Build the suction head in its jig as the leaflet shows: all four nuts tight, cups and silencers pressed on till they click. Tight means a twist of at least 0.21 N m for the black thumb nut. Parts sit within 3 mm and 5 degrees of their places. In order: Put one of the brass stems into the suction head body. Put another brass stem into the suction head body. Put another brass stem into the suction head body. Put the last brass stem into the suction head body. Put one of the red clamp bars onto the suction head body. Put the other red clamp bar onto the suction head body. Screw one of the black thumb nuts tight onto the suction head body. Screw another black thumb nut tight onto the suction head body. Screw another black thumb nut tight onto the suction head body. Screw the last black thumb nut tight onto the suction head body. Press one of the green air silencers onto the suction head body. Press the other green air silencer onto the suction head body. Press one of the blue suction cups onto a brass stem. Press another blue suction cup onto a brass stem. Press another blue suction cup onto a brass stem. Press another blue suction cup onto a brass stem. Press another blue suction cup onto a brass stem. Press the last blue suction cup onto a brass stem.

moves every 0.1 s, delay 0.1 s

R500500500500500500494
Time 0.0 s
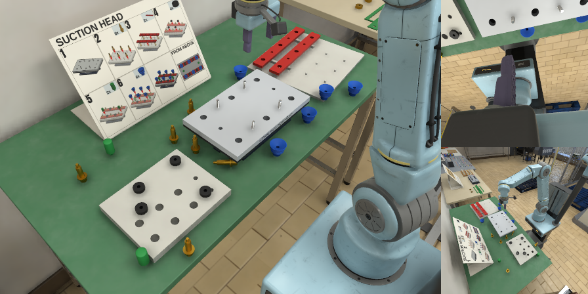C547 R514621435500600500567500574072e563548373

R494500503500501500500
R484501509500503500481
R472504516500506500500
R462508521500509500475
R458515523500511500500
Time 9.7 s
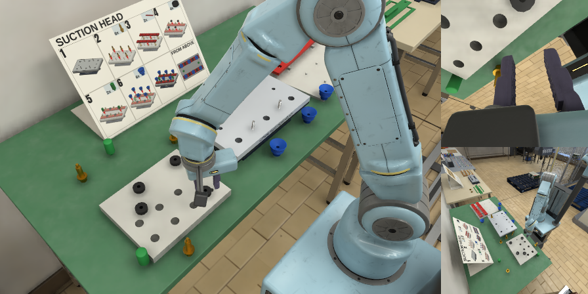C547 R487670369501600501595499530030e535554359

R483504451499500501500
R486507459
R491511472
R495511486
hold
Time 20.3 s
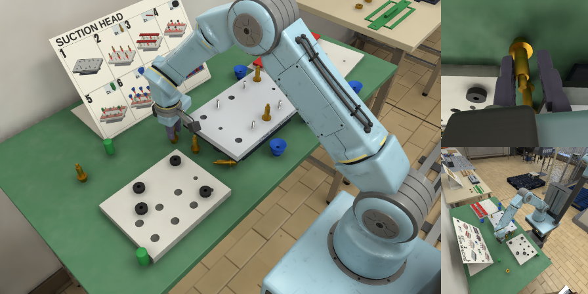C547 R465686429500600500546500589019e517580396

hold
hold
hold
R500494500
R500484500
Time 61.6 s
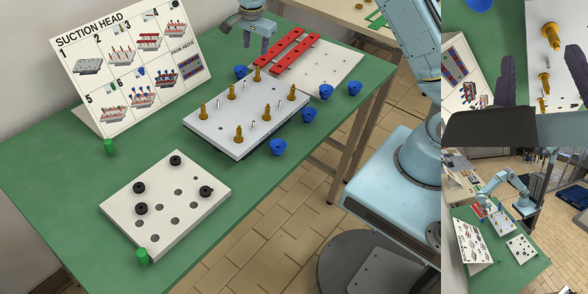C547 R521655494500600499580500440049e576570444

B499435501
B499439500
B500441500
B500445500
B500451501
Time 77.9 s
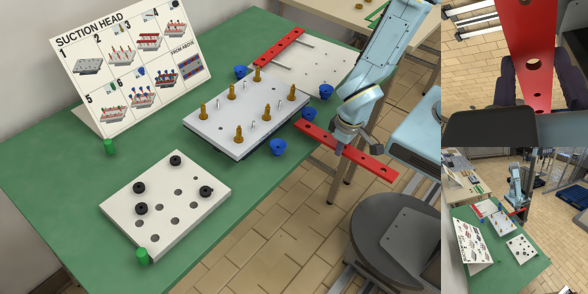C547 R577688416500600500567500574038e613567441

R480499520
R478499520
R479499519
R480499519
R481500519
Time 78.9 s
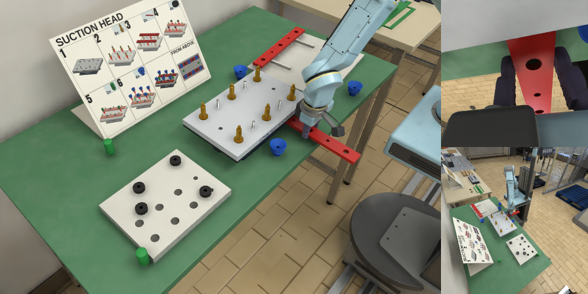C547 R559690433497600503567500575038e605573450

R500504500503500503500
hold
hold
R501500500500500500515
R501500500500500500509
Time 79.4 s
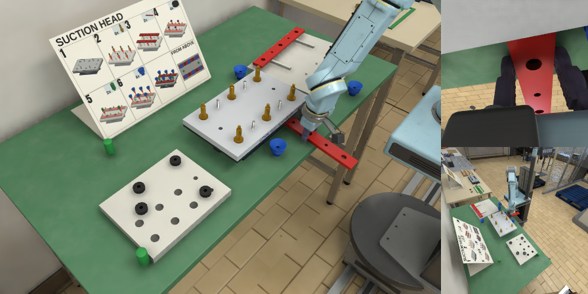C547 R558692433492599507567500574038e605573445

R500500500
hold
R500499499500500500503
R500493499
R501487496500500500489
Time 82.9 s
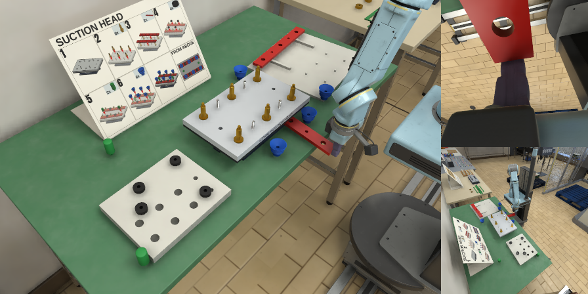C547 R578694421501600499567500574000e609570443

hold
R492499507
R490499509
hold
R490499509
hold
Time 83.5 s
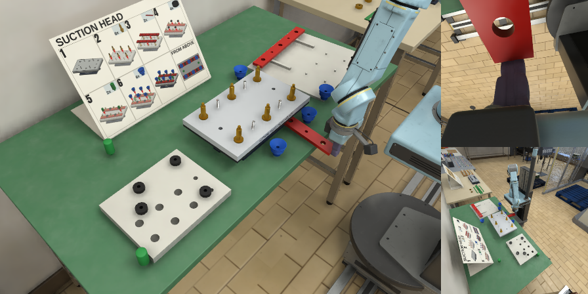C547 R578694421502600499567500575000e608570444

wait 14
R490499509
hold
hold
hold
hold
hold
R490499510
hold
hold
hold
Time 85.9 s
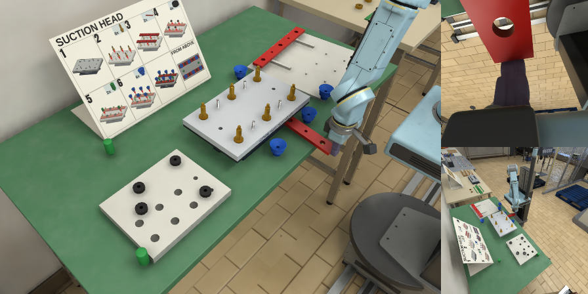C547 R578694422502600499567500575000e608571444

hold
R490499510
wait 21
R490499509
hold
hold
hold
hold
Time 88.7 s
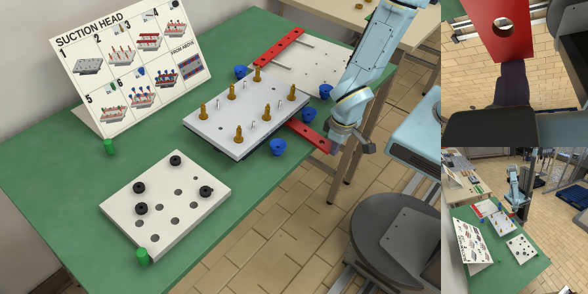C547 R577694422502600499567500575000e608571444

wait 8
R491499509
hold
hold
hold
hold
R491499509
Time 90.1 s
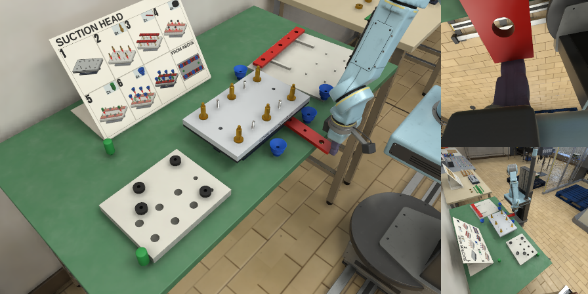C547 R577694422502600499567500575000e608571444

hold
hold
hold
hold
hold
hold
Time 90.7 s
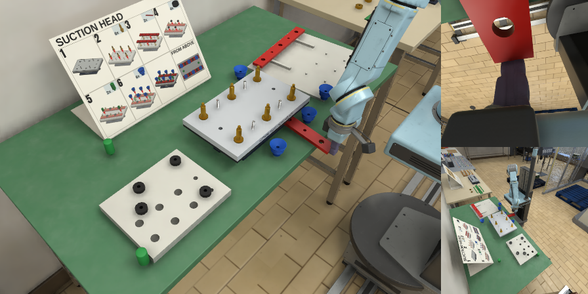C547 R577694422502600499567500574000e608571444

hold
hold
R491500508
hold
hold
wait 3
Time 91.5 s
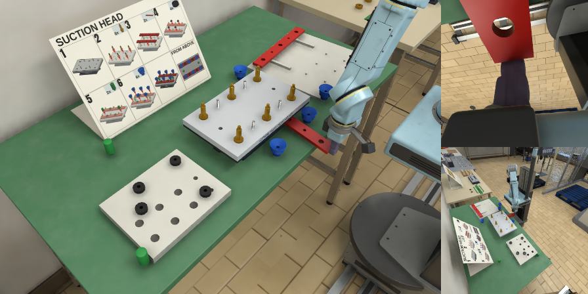C547 R577694422501600499567500574000e608571444

R491500508
hold
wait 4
R491500509
hold
hold
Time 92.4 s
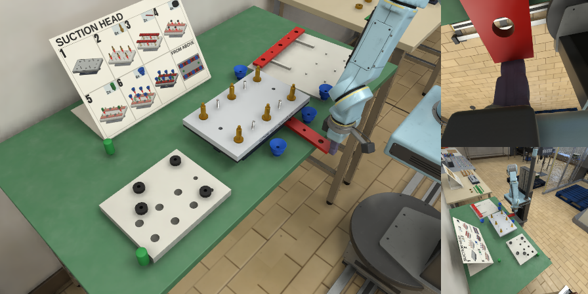C547 R577694423501600499567500575000e608571445

hold
hold
hold
hold
hold
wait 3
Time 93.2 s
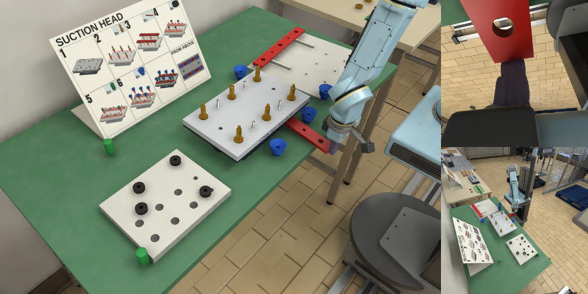C547 R577694423501600499567500575000e608571445

hold
hold
hold
hold
hold
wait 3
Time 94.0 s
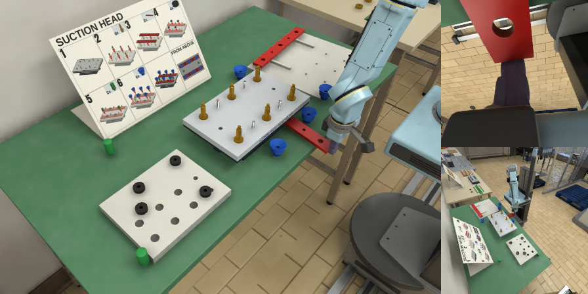C547 R577694423501600499567500574000e608571445

hold
hold
hold
hold
hold
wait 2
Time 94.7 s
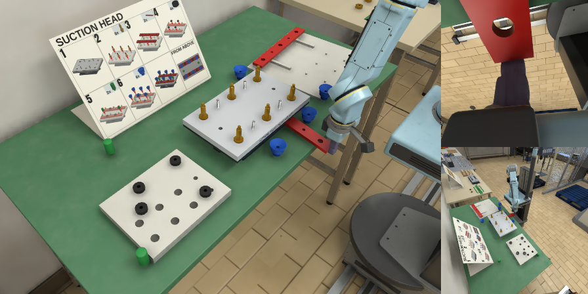C547 R577694423501600499567500574000e608571445

hold
hold
hold
hold
hold
hold
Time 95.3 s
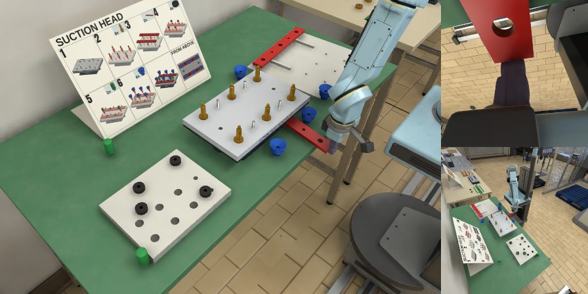C547 R576694423501600499567500574000e608571445

hold
R493500507
hold
hold
hold
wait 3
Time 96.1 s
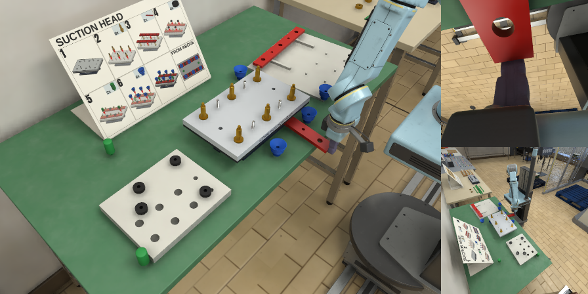C547 R576694423501600499567500574000e608571445

hold
hold
R493500506
hold
hold
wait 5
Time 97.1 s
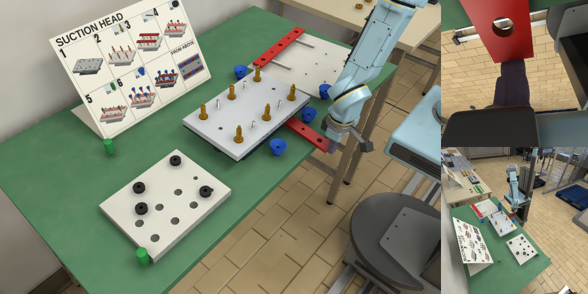C547 R576694423501600499567500574000e608571445

hold
hold
hold
hold
hold
R500500500
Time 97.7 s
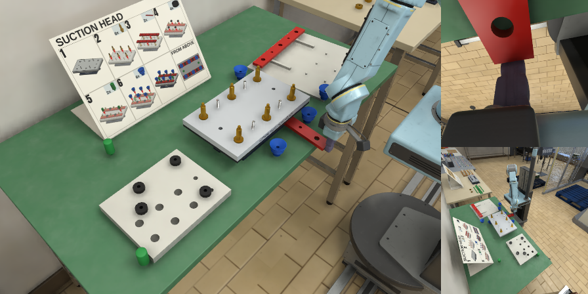C547 R574694425500600500567500574000e608571445

hold
hold
hold
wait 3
R501494499
R501489499
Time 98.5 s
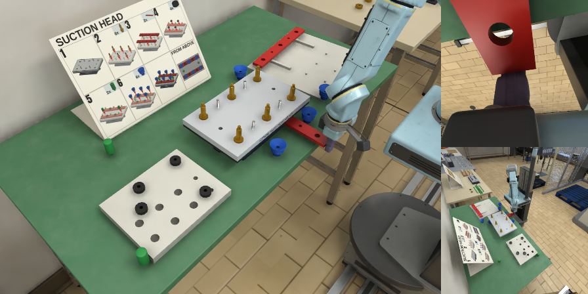C547 R574694425500600500567500574000e608571445

R499490501
R496494504
R494497506
R493499507
R491500508
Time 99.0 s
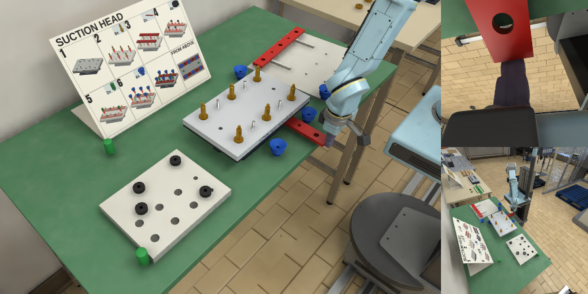C547 R573690426500600500567500574000e610568447

R491501509
R490501509
R490500509
R491500509
R492500508
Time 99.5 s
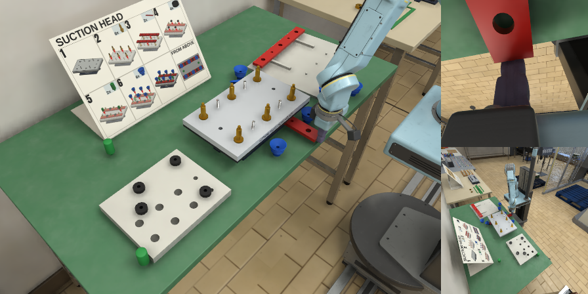C547 R568690431500600500567500574000e608570451

R495500504
hold
hold
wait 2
R501497498500500500514
R501493497500500500512
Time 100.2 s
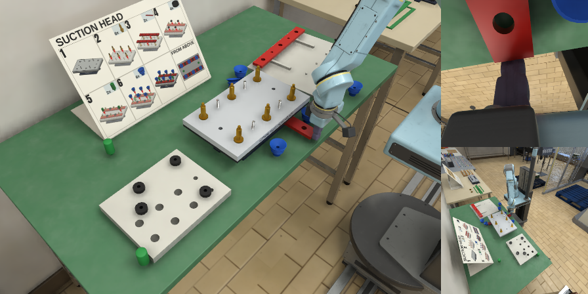C547 R566690433500600500567500574000e607571452

R499489497
R496487498500500500540
R489492500500500500536
R483498502500501500538
R484501502
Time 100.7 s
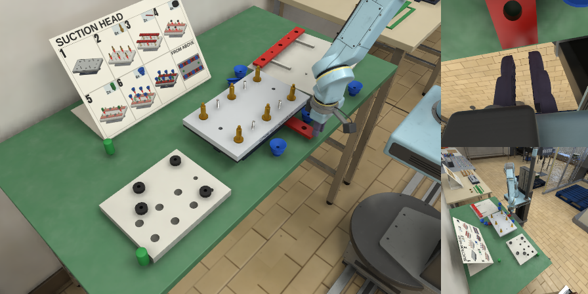C547 R564685431500600500567500574020e609569452

R488501502e493506505
R494500501e496504505
hold
hold
R500500500
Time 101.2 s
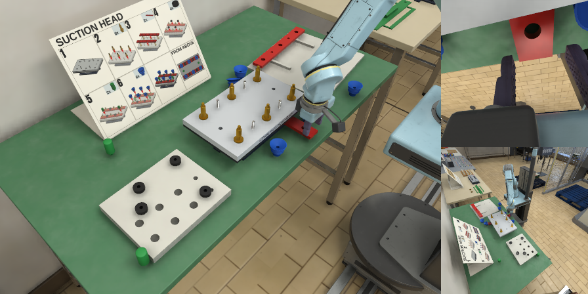C547 R559686432500600500568500574050e607571454

R500501500
R500505501500500500503
R501509501500500499497
R501510501
R501508500
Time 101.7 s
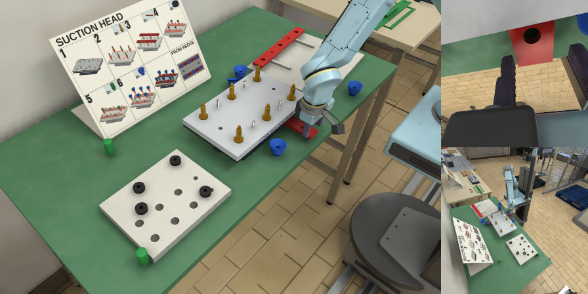C547 R559688433501600500568500574051e605572454

hold
hold
hold
R500500500500500500460
R500500500500500500460
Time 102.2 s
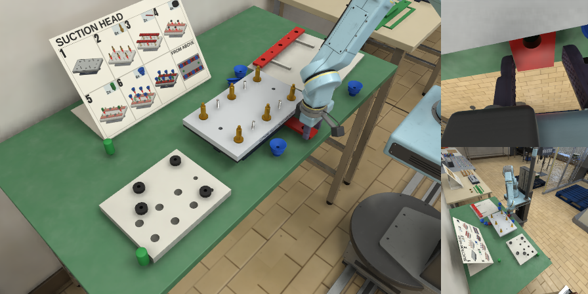C547 R559690433501600500568500574045e604573454

R500500500500500500460
hold
hold
hold
R502500498
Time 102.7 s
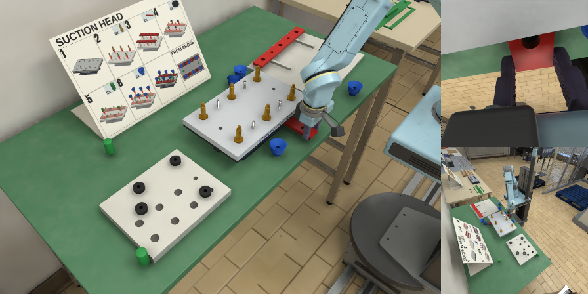C547 R559690433501600500568500574037e604573454

R506499495501500501500
R511500490
R516501485502500502500
R519502482502500502500
R520502480502500502500
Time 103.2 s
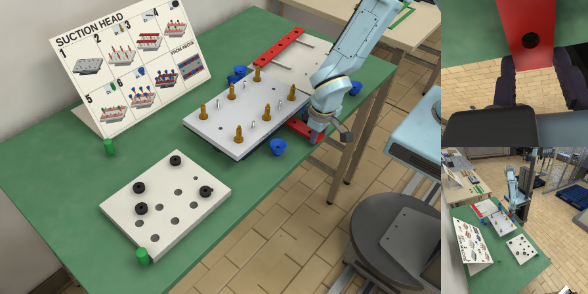C547 R565690427499600501568500573037e606572449

R521503480502500502500
R521504479502500502500
R521505480502500502500
R520506481502500501500
R519506482502500501500
